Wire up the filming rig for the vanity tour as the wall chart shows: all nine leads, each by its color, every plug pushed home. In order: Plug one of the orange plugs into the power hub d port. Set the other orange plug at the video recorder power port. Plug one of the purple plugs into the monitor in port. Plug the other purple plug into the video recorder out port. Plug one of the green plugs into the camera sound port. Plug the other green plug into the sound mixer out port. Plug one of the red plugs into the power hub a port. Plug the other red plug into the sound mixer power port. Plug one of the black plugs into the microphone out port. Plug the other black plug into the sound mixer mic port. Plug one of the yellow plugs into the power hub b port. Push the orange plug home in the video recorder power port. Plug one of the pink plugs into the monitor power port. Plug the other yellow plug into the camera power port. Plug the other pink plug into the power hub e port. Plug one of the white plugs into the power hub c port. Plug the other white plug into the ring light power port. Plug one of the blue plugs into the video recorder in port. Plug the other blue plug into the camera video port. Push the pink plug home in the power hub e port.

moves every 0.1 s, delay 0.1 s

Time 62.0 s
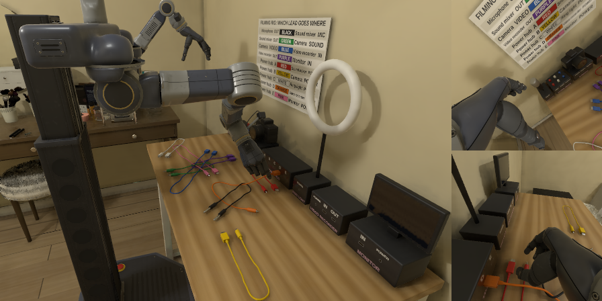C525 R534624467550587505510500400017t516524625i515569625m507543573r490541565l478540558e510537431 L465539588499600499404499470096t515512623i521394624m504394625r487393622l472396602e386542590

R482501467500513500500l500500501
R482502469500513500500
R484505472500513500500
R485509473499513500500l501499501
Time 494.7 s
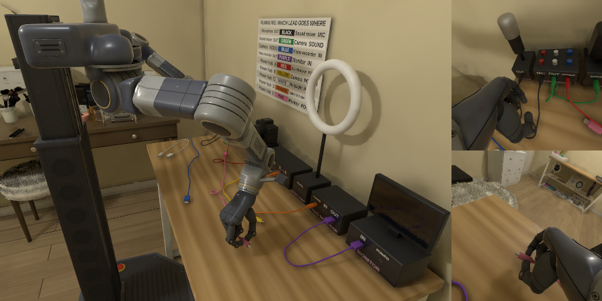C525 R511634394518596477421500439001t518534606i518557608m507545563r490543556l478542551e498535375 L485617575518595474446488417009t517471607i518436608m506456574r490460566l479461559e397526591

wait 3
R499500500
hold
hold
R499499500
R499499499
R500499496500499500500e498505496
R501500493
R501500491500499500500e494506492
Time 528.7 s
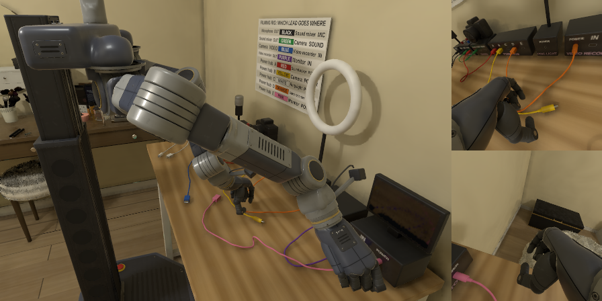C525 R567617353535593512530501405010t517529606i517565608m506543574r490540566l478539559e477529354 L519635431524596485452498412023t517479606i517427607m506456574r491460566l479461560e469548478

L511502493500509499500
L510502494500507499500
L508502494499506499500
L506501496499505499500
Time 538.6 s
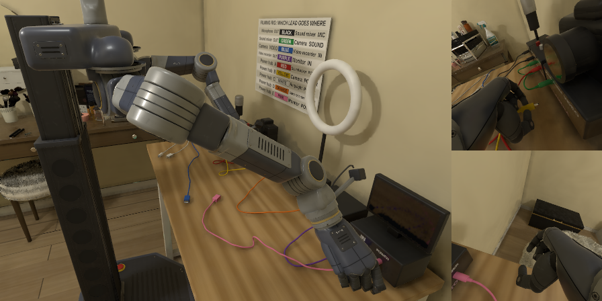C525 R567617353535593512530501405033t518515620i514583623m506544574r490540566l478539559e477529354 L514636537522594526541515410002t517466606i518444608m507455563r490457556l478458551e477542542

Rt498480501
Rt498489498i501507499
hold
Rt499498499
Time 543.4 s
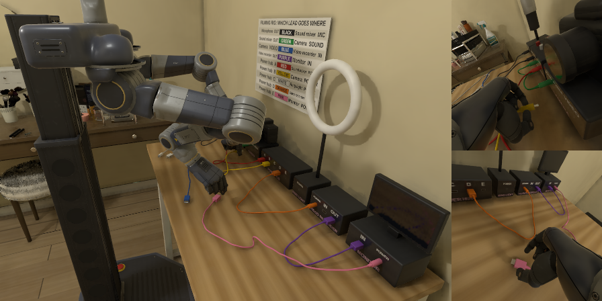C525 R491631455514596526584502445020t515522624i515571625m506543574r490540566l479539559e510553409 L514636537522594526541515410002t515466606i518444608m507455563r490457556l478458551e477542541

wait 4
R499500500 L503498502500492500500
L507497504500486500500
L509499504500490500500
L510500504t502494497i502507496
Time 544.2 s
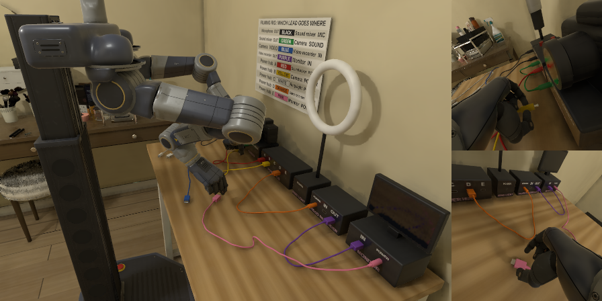C525 R491631455514596526584502445020t515522624i515571625m506543574r490540566l479539559e510553409 L517635538518594528552515416002t515466606i518444608m507455563r490457556l478458551e478545539

L510499504t502493497
L509499503
L507500502
L504500502
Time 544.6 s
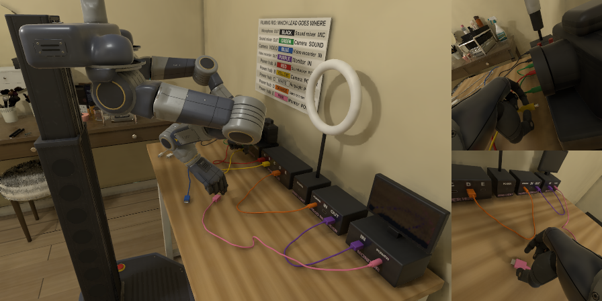C525 R491631455514596525584502445020t515522624i515571625m506543574r490540566l479539559e510553409 L521635540518594528553515417001t516466606i520444608m507455563r490457556l478458551e478546538

hold
L500499501
hold
hold
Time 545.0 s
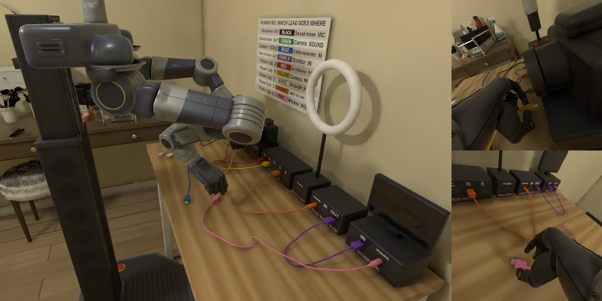C525 R491631455514596526584502445020t515522624i515571625m506543574r490540566l479539559e510553409 L522635540518594528553515417001t516466606i520444608m507455563r490457556l478458551e478546537

hold
L500499501
L502499502
L503499502
L502499502
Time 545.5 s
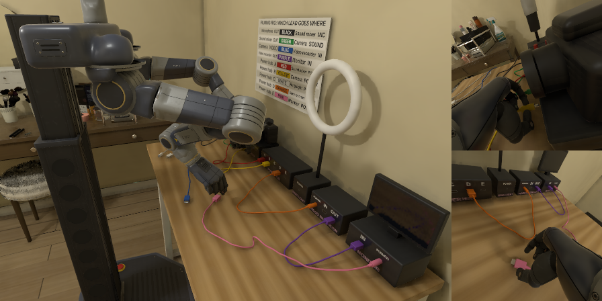C525 R491631455514596526584502445020t515522624i515571625m506543574r490540566l479539559e510553409 L523635541518594528553515417001t516466606i520444608m507455563r490457556l478458551e478546537

L502499502
L502499501
L501500501
L501500501
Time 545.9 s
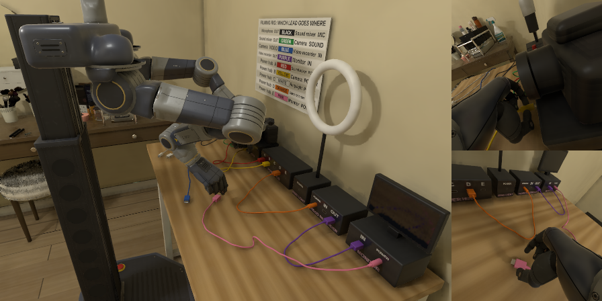C525 R491631455514596526584502445020t515522624i515571625m506543574r490540566l479539559e510553409 L524635541518594528553515417001t516466606i520444608m507455563r490457556l478458551e478546537

L502499502
L502499501t502495497i500505497
L501500501t502494497i500506497
R500500500 Lt502493496i500507496
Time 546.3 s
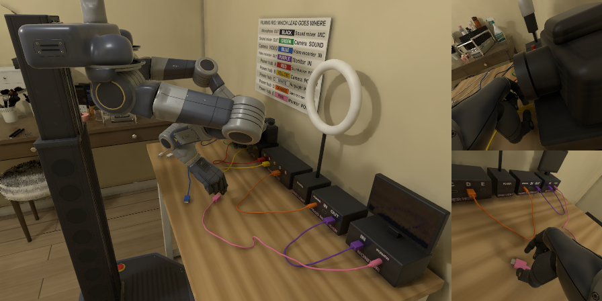C525 R491631455514596526584502445020t515522624i515571625m506543574r490540566l479539559e510553409 L525635542518594528553515417001t516466606i519444608m507455563r490457556l478458551e478547536

Lt502492496i501508496
Lt502490495i501509495
L500499501t503489495i502510495
Li502511494
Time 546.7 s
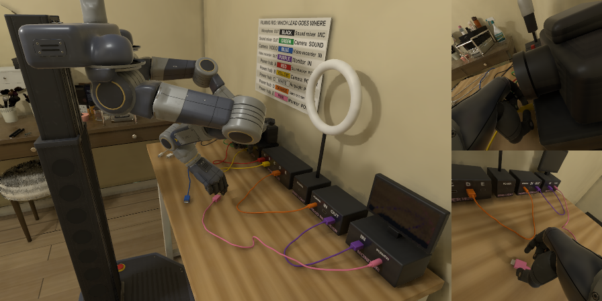C525 R491631454514596526584502445020t515522624i515571625m506543574r490540566l479539559e510553409 L525635542518594528553515416001t516465606i519444608m507455563r490457556l478458551e478547536

hold
L501499502t503489494
hold
L502499502
hold
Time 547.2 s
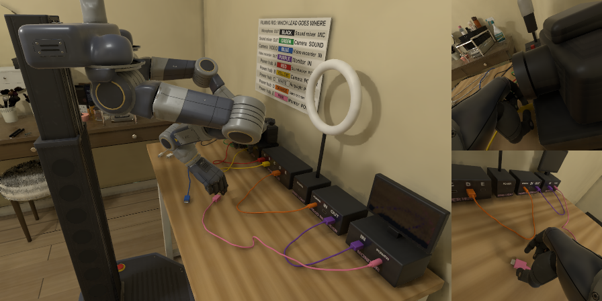C525 R491631454514596526584502445020t515522624i515571625m506543574r490540566l479539559e510553409 L525635542518594528553515416001t516465606i519444608m507455563r490457556l478458551e478547536

hold
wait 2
L501498503
L502497503
L502497504500499500500
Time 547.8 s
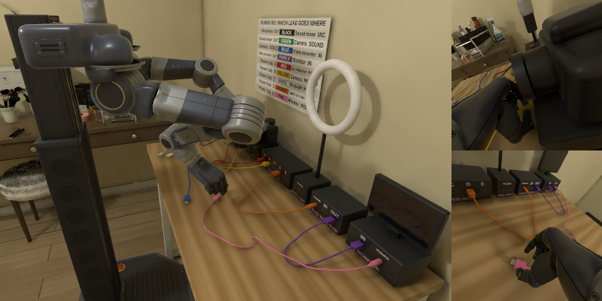C525 R491631454514596526584502445020t515522624i515571625m506543574r490540566l479539559e510553409 L525635542518594528553515416001t515465606i519444608m507455563r490457556l478458551e478547536

L503497504
L504497504
L505497505500498499500
hold
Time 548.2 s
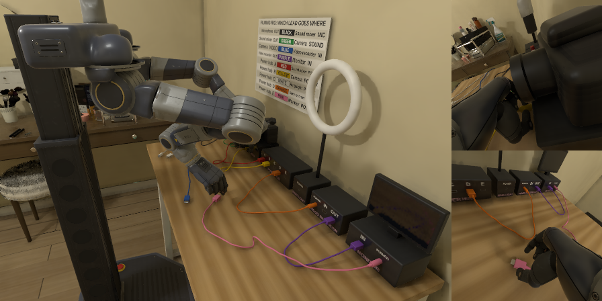C525 R491631454514596526584502445020t515522624i515571625m506543574r490540566l479539559e510553409 L526635542517594528554515417001t514465606i519444608m507455563r490457556l478458551e478547536

hold
hold
L504498503
L504499503
L504499503500499500500
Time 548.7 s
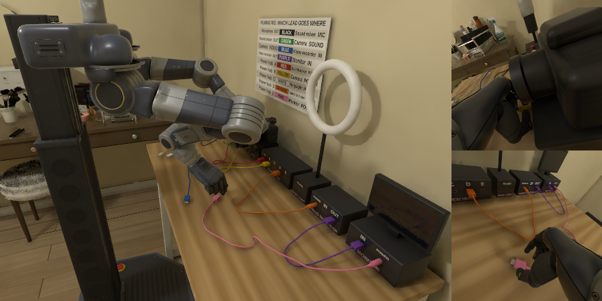C525 R491631454514596526584502445020t515522624i515571625m506543574r490540566l479539559e510553409 L526635542517594528554515417001t514465606i519444608m507455563r490457556l478458551e478547535

L504499502500498500500
L504499502
L504500502
L504499503
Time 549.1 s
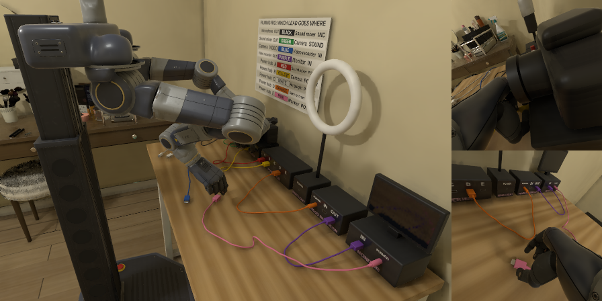C525 R491631454514596526584502445020t515522624i515571625m506543574r490540566l479539559e510553409 L527635542516594529556515418001t514465606i519444608m507455563r490457556l478458551e479548534

L505499503
hold
hold
hold
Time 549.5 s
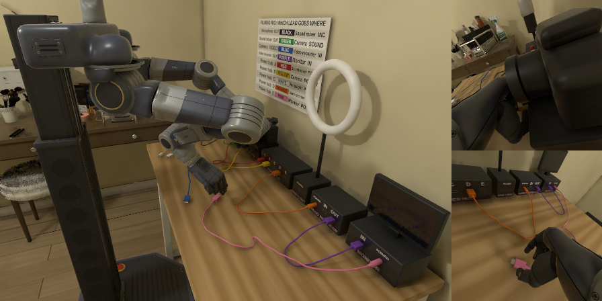C525 R491631454514596526584502445020t515522624i515571625m506543574r490540566l479539559e510553409 L527635542516594529556515418000t514465606i519444608m507455563r490457556l478458551e479549534

L505499503t506490496
L506499503
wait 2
L503499502
L501499502500501499500
L499500501500502499500
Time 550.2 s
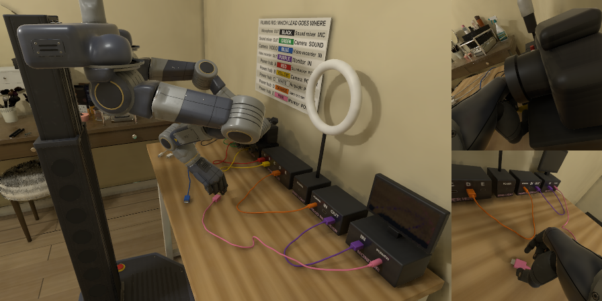C525 R491631454514596526584502445020t515522624i515571625m506543574r490540566l479539559e510553409 L527635542516594529556515418001t515465606i519444608m507455563r490457556l478458551e479548534

L497500500500502500500
L496500499
L495501499500501500500
hold
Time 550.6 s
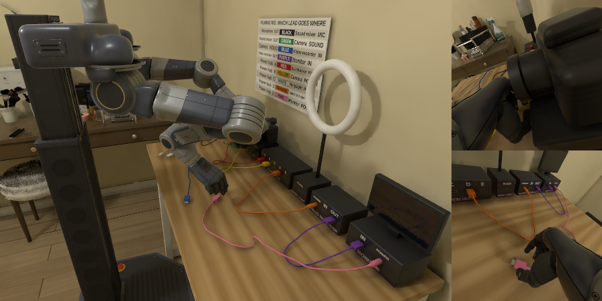C525 R492631455514596526584502445020t515522624i515571625m506543574r490540566l479539559e510553409 L527635542518594528553515417001t517466606i519444608m507455563r490457556l478458551e478547536

hold
hold
L498500500t501494497i501505497
L499500500t500499500i500501500
Lt500502500i500499500
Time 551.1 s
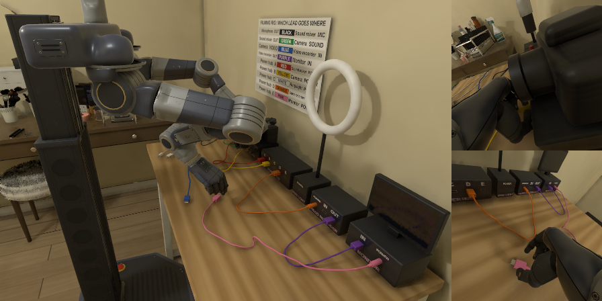C525 R491631454514596526584502445020t515522624i515571625m506543574r490540566l479539559e510553409 L527635542518594528553515417002t517466606i519444608m507455563r490457556l478458551e478547536

Lt501503501i500498500
Lt501504500i500496499
Lt500505500i499493499m500501503r500501502l500501501
Lm500501507r500500504l500501503
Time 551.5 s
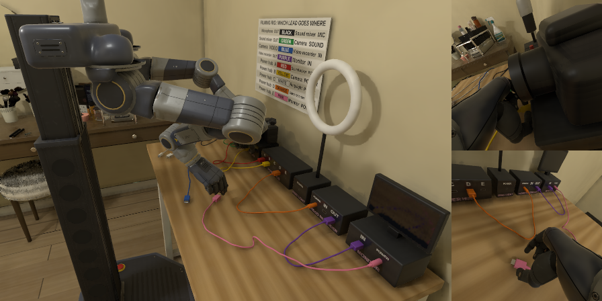C525 R491631455514596526584502445020t515522624i515571625m506543574r490540566l479539559e510553409 L526636542518594528553515417008t518471607i519440607m507455563r490457556l478459551e478547536

Lt500500499m500502507r500501504
Lt500498500i499497501m500500506r500502506l501501505
L499499501m500500505r500502505
Lr500501504l500500503
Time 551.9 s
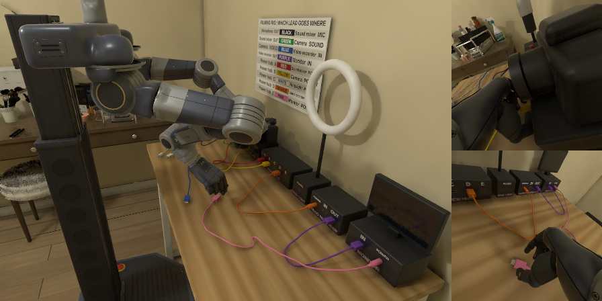C525 R491631454514596526584502445020t515522624i515571625m506543574r490540566l479539559e510553409 L527635542518594528553515417009t517471607i518436607m507457572r490459563l478460556e478547536

Li499498501r500500502l500500502
L499498501r500500502
L499496500
L497493499l500500501
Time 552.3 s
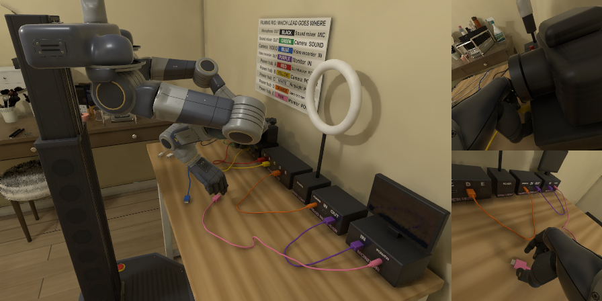C525 R491631454514596526584502445020t515522624i515571625m506543574r490540566l479539559e510553409 L527635542518594528553515417010t517470607i517435608m507457574r490460566l478460558e478547536

L495489498i500501500
L492486497500501500500
L488485496499504499500l501501501
L484484498498506498500
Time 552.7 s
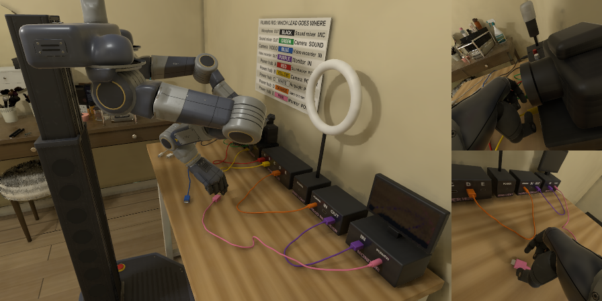C525 R491631455514596526584502445020t515522624i515571625m506543574r490540566l479539559e510553409 L523629541519594527551514415009t517470607i517435608m507457574r490460566l478460559e478541540

L480483501497507498500
L477485503497507497500
L475488504497507497500
L476491504498506498500e488487521
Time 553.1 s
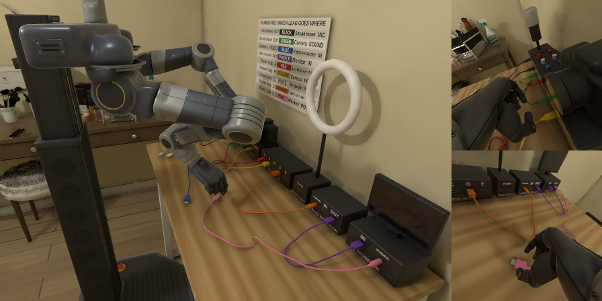C525 R491631455514596526584502445020t515522624i515571625m506543574r490540566l479539559e510553409 L514623541526594520542508409009t517470607i517435608m507457574r490460566l479461560e473531550

L478494504498505499500
L483496503499504500500
L489497502499502500500
L494499501
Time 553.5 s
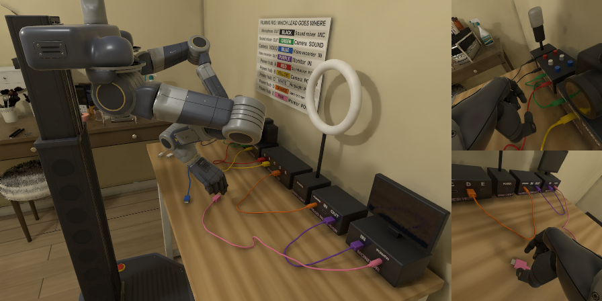C525 R491631455514596525584502445020t515522624i515571625m506543574r490540566l479539559e510553408 L507621543528594517536506407009t517470607i517435608m507457574r490460566l479461560e470527556

hold
hold
R499503499
R498506499 L499500500
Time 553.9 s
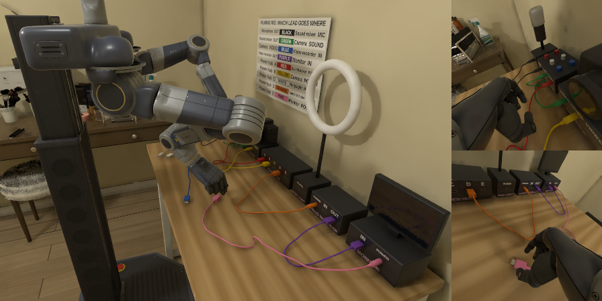C525 R491632454514596525584502445020t515522624i515571625m506543574r490540566l479539559e510554409 L507621543528595517536506407009t517470607i517435608m507457574r490460566l479461560e470527556

R497511500500499499500
R497515500500499498500
R498513500
R498508500
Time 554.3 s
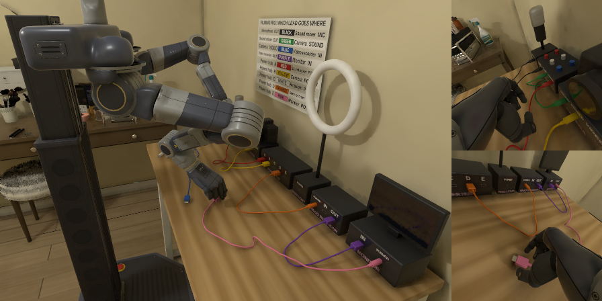C525 R491638454516595526584501446020t515522624i515571625m506543574r490540566l479539559e509557411 L507621543528595517536506407009t517470607i517435608m507457574r490460566l479461560e470527556

R499504499500500499500
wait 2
R499500500t499501500
Rt499505500i499497500
hold
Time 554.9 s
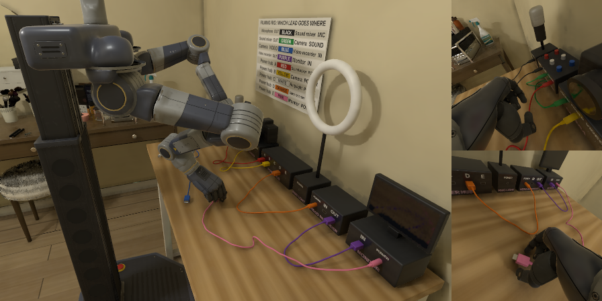C525 R491639454516595526584500446020t515522624i515571625m506543574r490540566l479539559e509558411 L507621543528595517536506407009t517470607i517435608m507457574r490460566l479461560e470527556

Rt500505500i500496500
Rt500505500i500496500
Rt500505500i500496500
Rt500505500i500496500
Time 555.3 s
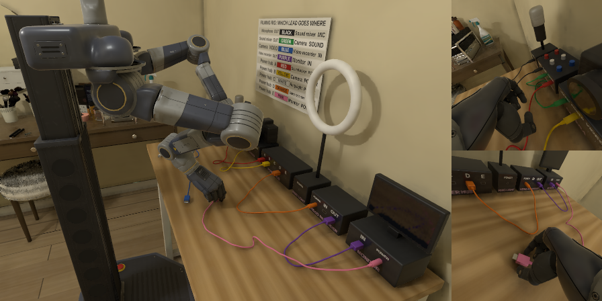C525 R490639454516595526584500446012t516527625i515566625m506543574r490540566l479539559e509558411 L507621543528595517536506407009t517470607i517435608m507457574r490460566l479461560e470527556

Rt499505500i500496500
Rt499505500i500496500
Rt499506499i500496500
Rt499506499i500495500
Rt500508498i501494498
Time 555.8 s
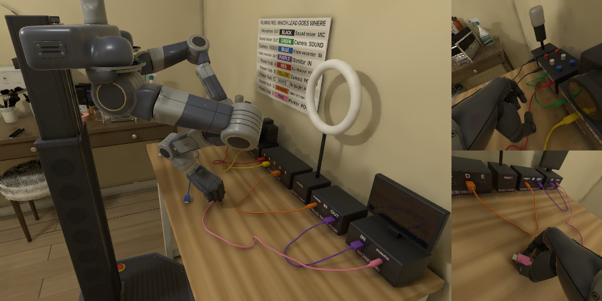C525 R491638454516595526584500446006t515531625i515563626m506543574r490540566l479539559e509558411 L507621543528595517536506407009t517470607i517435608m507457574r490460566l479461560e470527556

Rt501519494i503483494m500500497r500500498l500500498
Rt503529488i505473488r500500497
Rt503531486i505472487m500500497l501500497
Rt503528488i505474488m500500497r500500497
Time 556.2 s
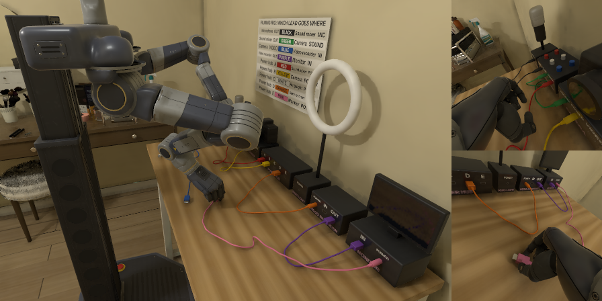C525 R491639454516595526584500446004t516534624i516561625m506544571r490540563l479539557e509558411 L507621543528595517536506407009t517470607i517435608m507457574r490460566l479461560e470527556

Rt501519493i502481493m500500497r500500497l501501498
Rt501514496i502486496m500500497l500500498
Rm500500497r500500497l500500498
Rm500500497l500500498
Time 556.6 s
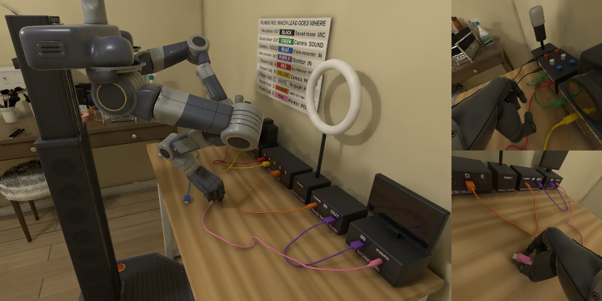C525 R491639454516595526584500446004t516533625i516562626m506544568r490540560l479540555e509558411 L507621543528595517536506407009t517470607i517435608m507457574r490460566l479461560e470527556

Rt501516495i502484494m500500497r500501497l500501498
Rt501514496i502485495m500500497l500501498
Rt501514495r500501498l500501498 L499499501
R499497500t501516494i503484494m500501498r500501498 L497499505
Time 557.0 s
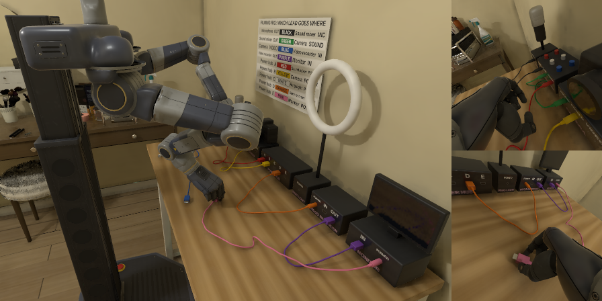C525 R491639454516595526584500446005t516533625i515562625m507544564r490541557l479541552e509558411 L507621543528595517536506407009t517470607i517435608m507457574r490460566l479461560e469527556

R500494500500501500500t501519493i503481493l500501499 L494498511500500499500
R501492501500502500500t501515495i502486495r499501499 L492498515
R501491501500502500500r499502499 L490497518e488500518
R501490500500503500500 L489496521499500500500e483504524
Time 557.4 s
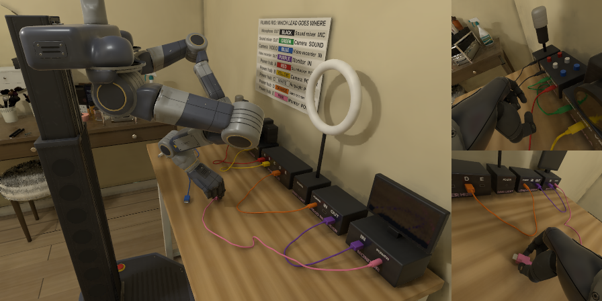C525 R491635455517595525583500444005t516533624i515562625m507545563r490542556l478542551e509556411 L504620549529594517536505407009t517470607i517435608m507457574r490460566l479461560e466526562

R502491500500504500500e502491503 L488496524
R503492500500505500500e503490506 L486496529
R504493501500506500500e503492505 L485495535499499499500
R508493503500507500500 L483495539e467494527
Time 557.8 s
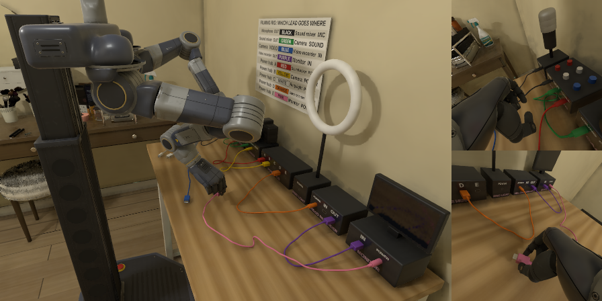C525 R493632455518595524578500438005t516533624i515562625m507545563r490543556l478542551e510553413 L498619562529594515537504407009t517470607i517435608m507457574r490460566l479461560e456523572

R512492505500509499500 L481494543e462497529
R517492506500510499500 L479495545499499500500
R521493507500510500500 L478497546e457496522
R525494507500511500500 L478499546499500499500e454502521
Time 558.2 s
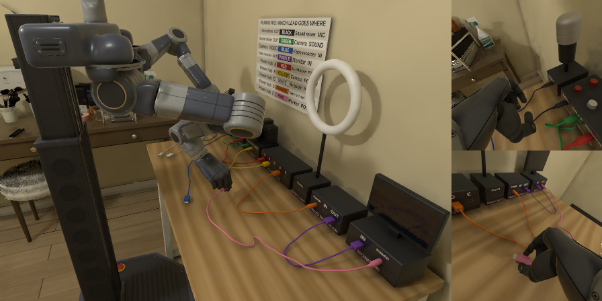C525 R500629458522595521569500427005t516533624i515562625m507545563r490543556l478542551e510551412 L490617582529595514538502407009t517470607i517435608m507457574r490460566l479461560e438521584

R527494508501512500500 L479500546e453505519
R529496509501512500500 L479499546e455505514
R529499509500511500500 L479499543499500499500
R528499509500509499500 L482498538
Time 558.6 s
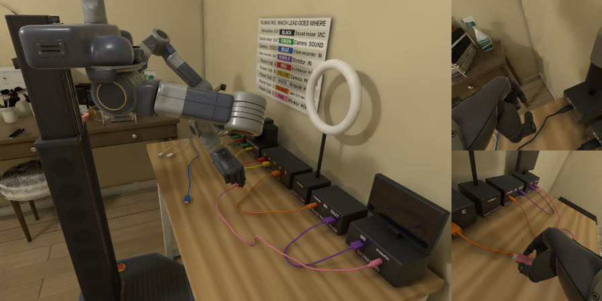C525 R513627462525595517554501416005t516533624i515562625m507545563r490543556l478542551e511550412 L481617603530595512537500407009t517470607i517435608m507457574r490460566l479461560e418522590

R527499509500507499500 L485498534
R526501509500506500500 L487499529
R525502509500506500500 L489499526500500500500
R523502508500505500500 L492499522e485507503
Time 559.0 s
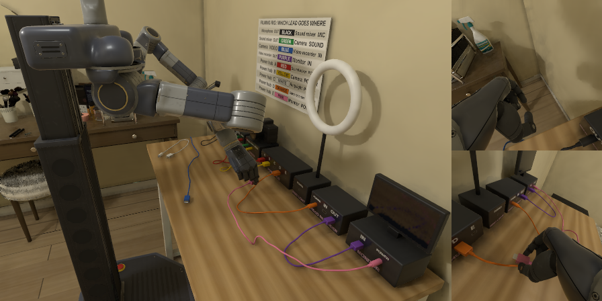C525 R526628466527595514545500411005t516533624i515562625m507545563r490543556l478542551e511550416 L475617617530595512537499407009t517470607i517435608m507457574r490460566l479461560e410520590

R521502507500504500500 L493499519e483513504
R519503507500504499500 L493500515
R516503507500503499500 L495500511500499499500
R514502506500503500500 L498498505
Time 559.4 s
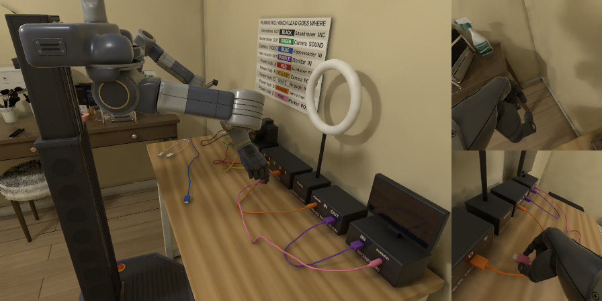C525 R534629470528595512540499408005t516533624i515562625m507545563r490543556l478542551e510550420 L473617624531595511538499407009t517470607i517435608m507457574r490460566l479461560e404523591

R512502505 L499498501500500500500
R510502504501502500500
R508501503
R506501502500501499500t502514496
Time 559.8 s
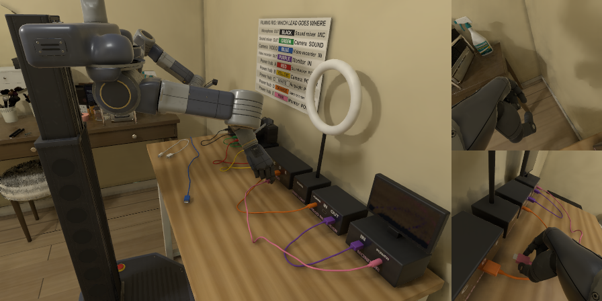C525 R539630472528595511537500407005t516533624i515562625m507545563r490543556l478542551e510551423 L473617625531595511538499407009t517470607i517435608m507457574r490460566l479461560e404523591

R505501501500501499500
R503500500500501500500
hold
hold
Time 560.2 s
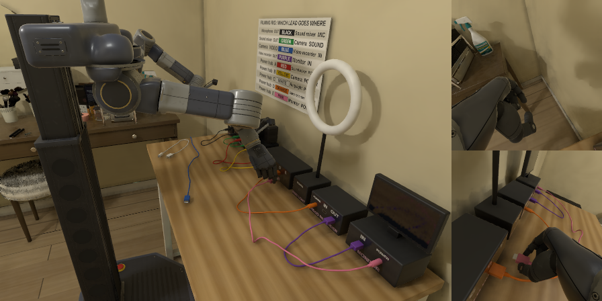C525 R541631473528595510536500407005t516533625i515561625m507545563r490543556l478542551e510551424 L473617625531595511538499407009t517470607i517435608m507457574r490460566l479461560e404523591

hold
hold
L500499498
R499499498 L500499497
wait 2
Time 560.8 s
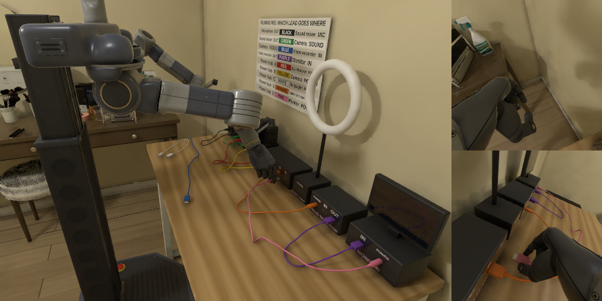C525 R541631472528595510536500407005t516533625i515561625m507545563r490543556l478542551e510551424 L473617624531595511538499407009t517470607i517435608m507457574r490460566l479461560e404523591

hold
R504500500
R509499502
R510499503
R510499503
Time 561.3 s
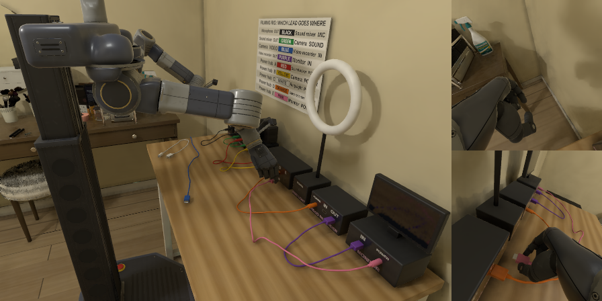C525 R544631473528595510536500407005t516533625i515561625m507545563r490543556l478542551e510551425 L473617624531595511538499407009t517470607i517435608m507457574r490460566l479461560e404523591

R509499502
R507499501500500500500
R503500501
hold
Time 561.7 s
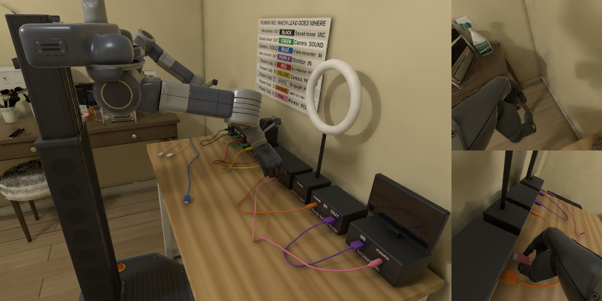C525 R547631475528595510536499407005t516533625i515561625m507545563r490543556l478542551e510551427 L473617624531595511538499407009t517470607i517435608m507457574r490460566l479461560e404523591

R499499499
hold
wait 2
R501500499
R502500500
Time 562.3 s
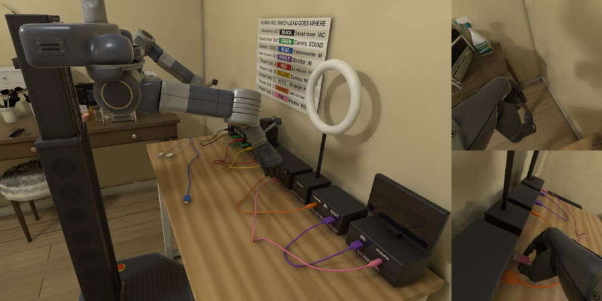C525 R547631475528595510536499407005t516533625i515561625m507545563r490543556l478542551e510551427 L473617624531595511538499407009t517470607i517435608m507457574r490460566l479461560e404523591

R502499500
R502499500
R502499500e499504501
R502499500
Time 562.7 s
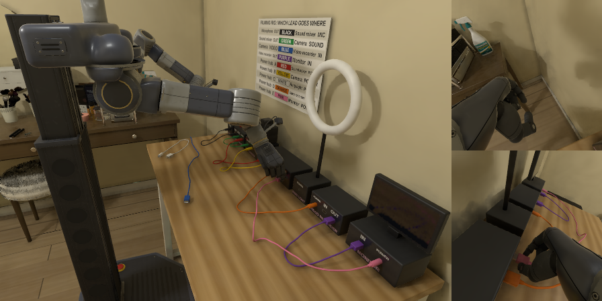C525 R549630475528595510536499407005t516533625i515561625m507545563r490543556l478542551e510552428 L473617624531595511538499407009t517470607i517435608m507457574r490460566l479461560e404523591

R503500500t502516495i503484494
Rt502519494i503481493
R502500500t504522492i504478491
Rt504525491i504476490
